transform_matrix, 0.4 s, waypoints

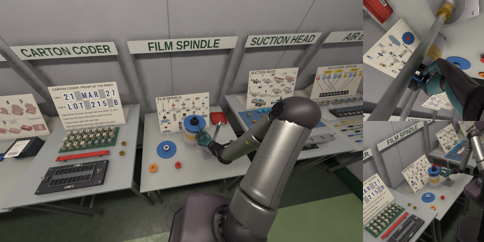R 513 167 219, 69 64 33, 23 24 -94, 2, tips 16 37 124, 24 53 125, 6 54 125, -10 42 56, -22 42 51. Base. Head 13 48. Camera 20 171 827, 65 15 -74, 22 -98 0
matrix: 0.684 0.231 0.692 0.513 -0.729 0.239 0.641 0.167 -0.017 -0.943 0.332 0.219; gripper: 0.002; thumb: 0.016 0.037 0.124; index: 0.024 0.053 0.125; middle: 0.006 0.054 0.125; ring: -0.010 0.042 0.056; little: -0.022 0.042 0.051
base: 0.000 0.000 0.000
head: 0.224 0.838

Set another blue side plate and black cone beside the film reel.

matrix: 0.684 0.232 0.692 0.514 -0.730 0.239 0.641 0.167 -0.017 -0.943 0.332 0.208; gripper: 0.000; thumb: 0.017 0.046 0.121; index: 0.022 0.046 0.123; middle: 0.006 0.051 0.123; ring: -0.010 0.043 0.056
head: 0.222 0.838
